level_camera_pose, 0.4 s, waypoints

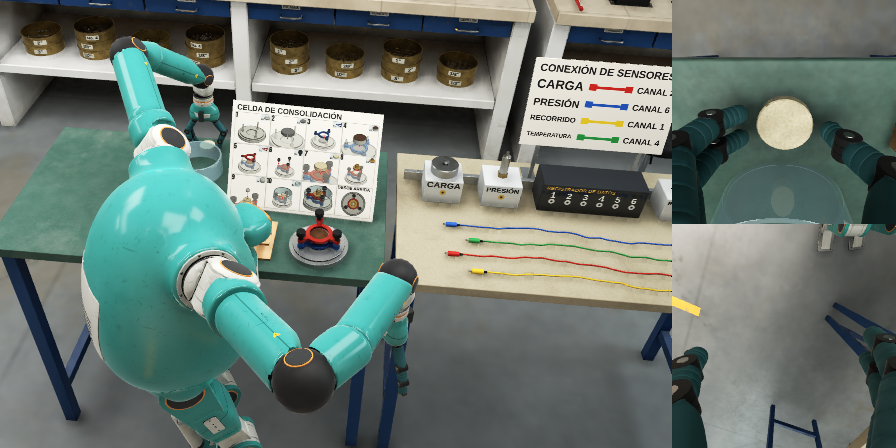R 144 1099 838, 0 100 0, -42 0 91, 126, tips 0 -75 146, 12 74 147, -12 74 147. L -358 1239 1775, -2 100 0, 99 2 -13, 60, tips 0 39 145, 12 -38 146, -12 -38 146. Base. Camera 1260, 3 66 75, 100 -4 0
R536775459500600500458500591126t500500500i500500500m500500500 L411810694498600500599502487060t500500500i500500500m500500500 B500500500

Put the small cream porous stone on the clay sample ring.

Li500499500
